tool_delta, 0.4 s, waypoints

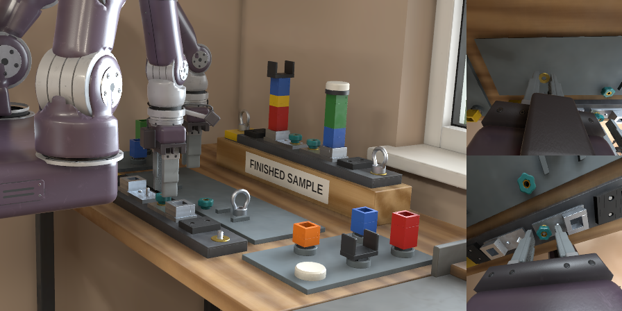R -115 385 1422, 0 100 0, 37 0 -93, 42. L -79 386 1650, 0 100 1, 37 0 -93, 22. Base. Camera 448, 1 22 98, 100 -4 0

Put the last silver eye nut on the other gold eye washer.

R572523472500500500481 L443559488500499524491 B500500500
